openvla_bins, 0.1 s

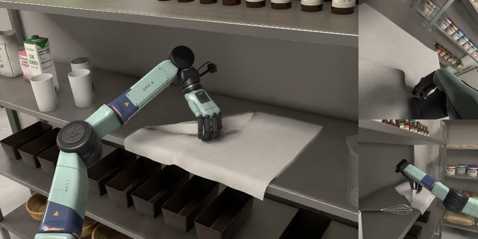R 91 45 1249, 5 91 42, 59 32 -75, 0, tips 18 45 121, 24 58 125, 5 55 124, -13 52 122, -27 53 109. Camera 640, -8 -88 -46

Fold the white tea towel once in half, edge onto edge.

127 122 127 129 126 124 0 128 128 128 128 128 128 128 128 128 128 128 128 128 128 128
